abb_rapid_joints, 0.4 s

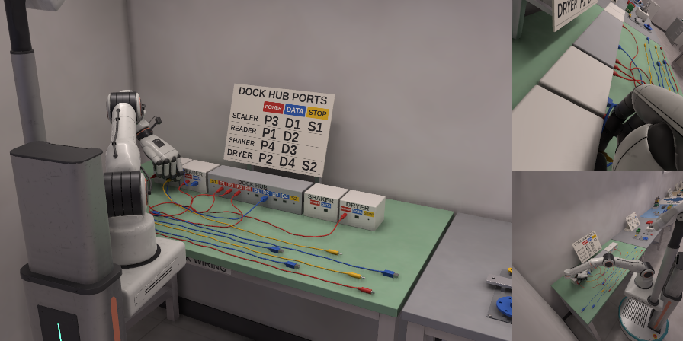R joints -32 58 54 -65 113 105, 679 240 31, 8 -2 -100, -24 -97 0, 0, tips 23 55 153, 26 80 156, 9 64 89, -14 61 80, -31 59 72. Torso joints 521. Base. Camera -1079 -851 831, 87 36 -35, 38 -92 -1
MoveAbsJ [-31.8,58.5,54.2,-65.0,113.1,105.2], vmax, fine, tool0;
g_MoveTo 0.0;
Set_thumb [22.6,55.1,153.5];
Set_index [26.0,80.2,156.4];
Set_middle [8.8,64.1,88.5];
Set_ring [-14.2,60.9,79.7];
Set_little [-31.1,59.2,72.3];
Set_torso [521.3];
Set_base [0.0,0.0,0.0];

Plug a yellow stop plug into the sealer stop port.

MoveAbsJ [-31.3,61.9,48.1,-67.2,117.4,102.4], vmax, fine, tool0;
Set_thumb [27.6,77.4,141.4];
Set_index [30.8,57.1,141.4];
Set_ring [-14.4,61.2,79.4];
Set_little [-30.4,58.9,72.3];
Set_base [-0.2,0.0,0.0];
